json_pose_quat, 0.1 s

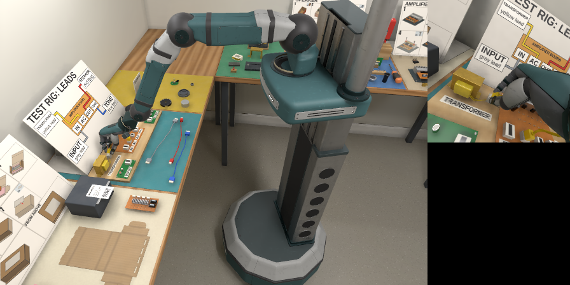R 738 -84 848, 25 17 -95, 89 -42 16, 3, tips 15 34 125, 16 58 126, 7 45 63. Base. Camera 426 836 1711, -9 -72 -69, -99 14 -2
{"arm": {"position": [0.738, -0.084, 0.848], "rotation": [0.005, -0.830, -0.536, -0.152], "gripper": 0.003, "thumb": [0.015, 0.034, 0.125], "index": [0.016, 0.058, 0.126], "middle": [0.007, 0.045, 0.063]}, "base": [0.000, 0.000, 0.000]}

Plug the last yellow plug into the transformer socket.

{"arm": {"position": [0.737, -0.085, 0.846], "rotation": [0.000, -0.831, -0.534, -0.156], "gripper": 0.000, "thumb": [0.016, 0.044, 0.121], "index": [0.018, 0.046, 0.122], "middle": [0.007, 0.045, 0.062]}}
